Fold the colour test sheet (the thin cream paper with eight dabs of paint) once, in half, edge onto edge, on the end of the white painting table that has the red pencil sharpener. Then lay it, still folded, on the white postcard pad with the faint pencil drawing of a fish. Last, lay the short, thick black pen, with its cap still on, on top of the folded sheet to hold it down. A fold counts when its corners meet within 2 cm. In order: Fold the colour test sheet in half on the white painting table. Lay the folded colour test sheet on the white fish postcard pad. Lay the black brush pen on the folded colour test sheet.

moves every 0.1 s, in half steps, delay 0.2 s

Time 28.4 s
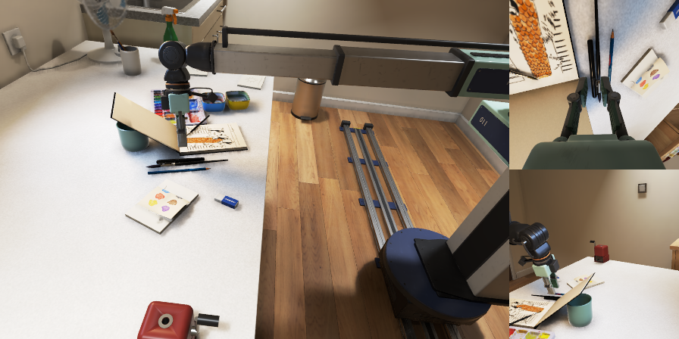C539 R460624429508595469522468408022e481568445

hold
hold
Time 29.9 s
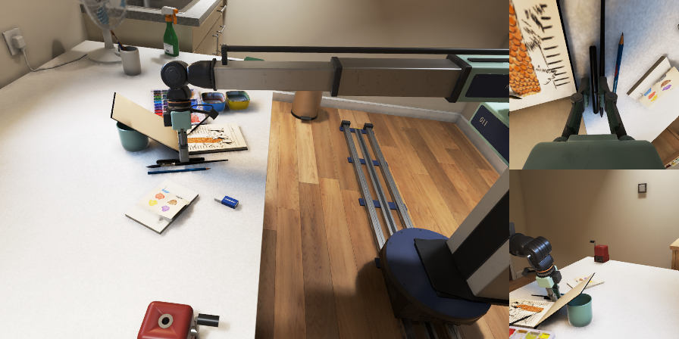C539 R461635426508594468524467409014e481579443

R499502506509500502500
R499504504517500505500
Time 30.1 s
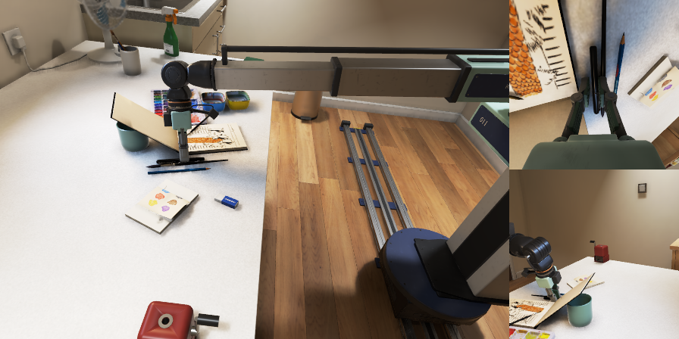C539 R461635426508594468523467408015e481579443

R500504502521500506500
R500504500517500505500
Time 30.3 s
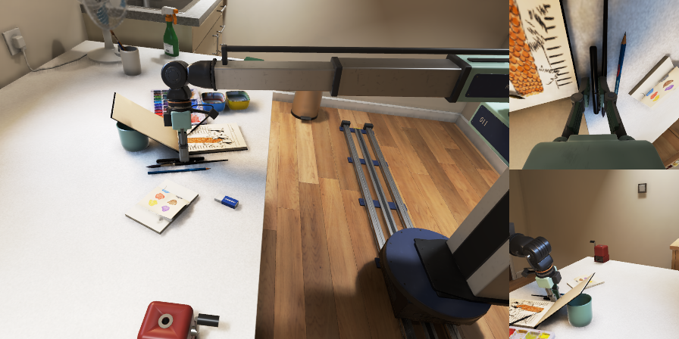C539 R461635427508595470524469408014e482579443

R500502500
hold
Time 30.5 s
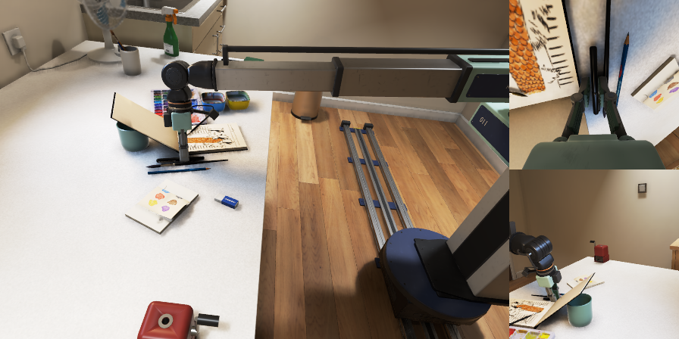C539 R461635427506597476524475406014e482578440

hold
R500502500500500500486
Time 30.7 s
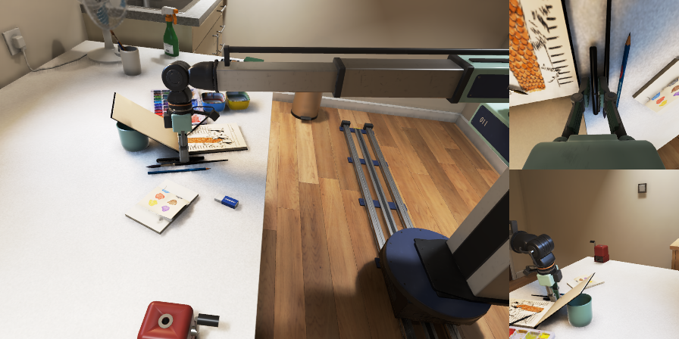C539 R461636427505598479524479405014e483578438

hold
hold
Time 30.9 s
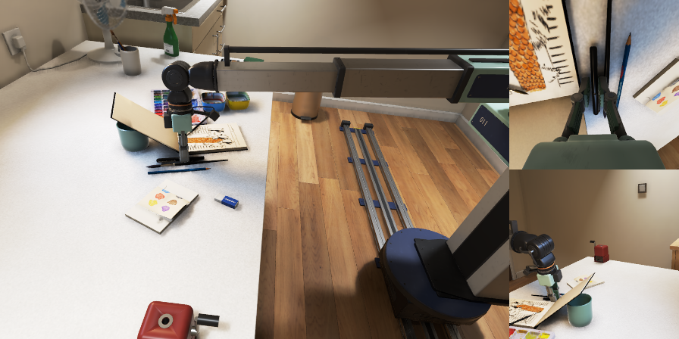C539 R461636427505598480524479405014e483578438

hold
hold
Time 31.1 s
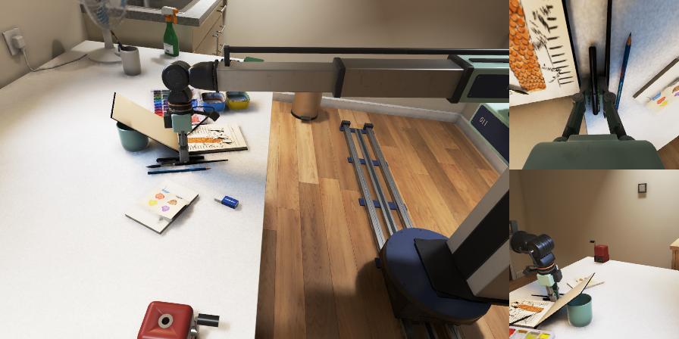C539 R461636427505598480524479405011e483578438

hold
R500500500
R500490500
R500478500
R500458500
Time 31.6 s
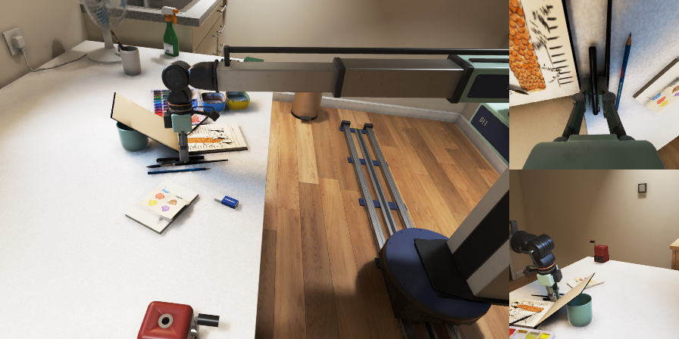C539 R461636427505598479524479405011e483578438

R500446500
R500446500
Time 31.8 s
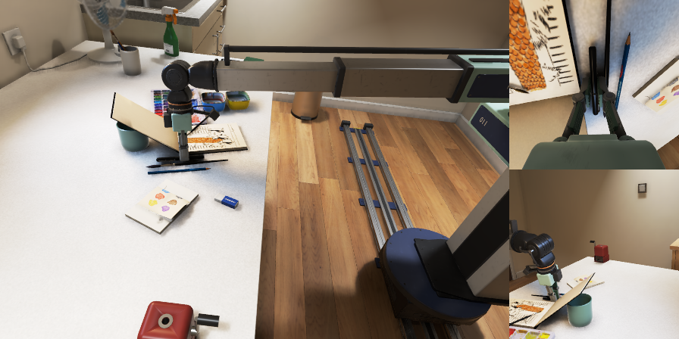C539 R461634427505598480524479405011e483577438

R500458500
R500476500
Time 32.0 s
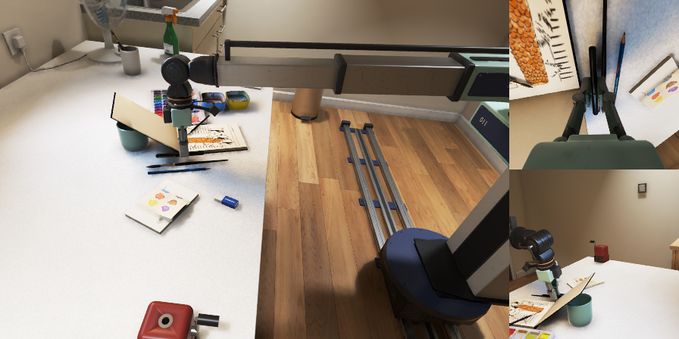C539 R461630427505598480524479405011e483573438

hold
hold
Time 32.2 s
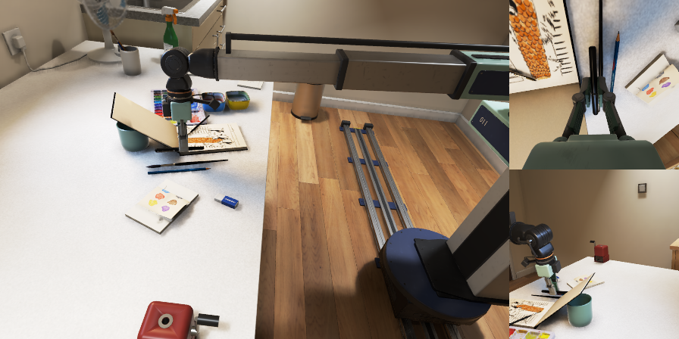C539 R461626427505598480524479405011e483569438

hold
hold
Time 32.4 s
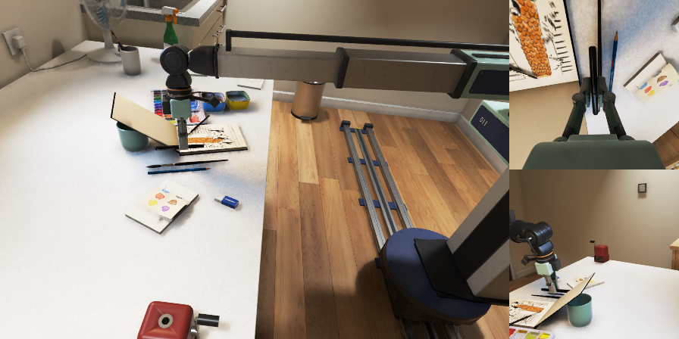C539 R461625427505598480524479405011e483568438

R499498492502496500500
R499496482502490502500
R497494464505482503500
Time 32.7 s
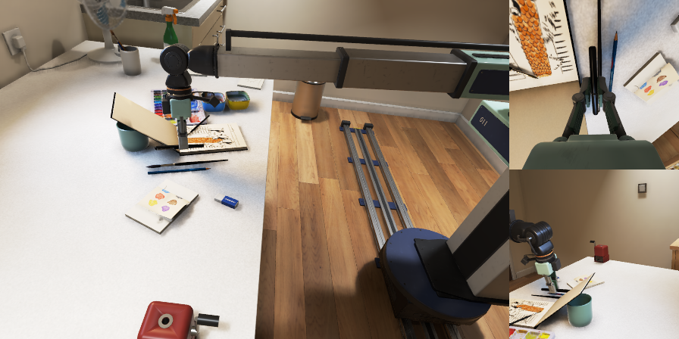C539 R461625427505598479524479405011e483568438

R496490446507472505500
R495488428507464505500
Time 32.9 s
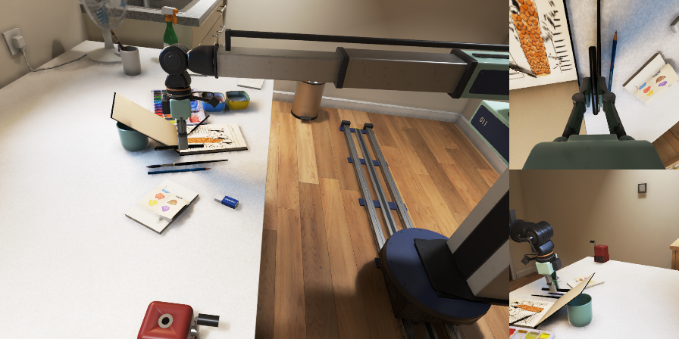C539 R461624426505598480526480406011e483568437

R495486416509458506500
R494488412509456506500
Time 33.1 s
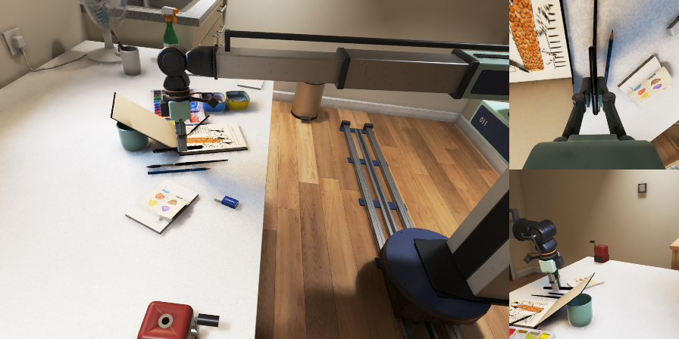C539 R461624422505598482533481407011e483567432

R493490410510454508500
R493494410509454506500
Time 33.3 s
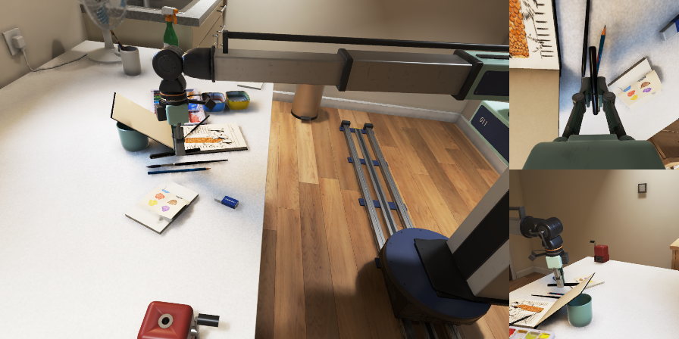C539 R460622415506599485544484412011e482565425

R493498410509454506500
R493502408509454506500
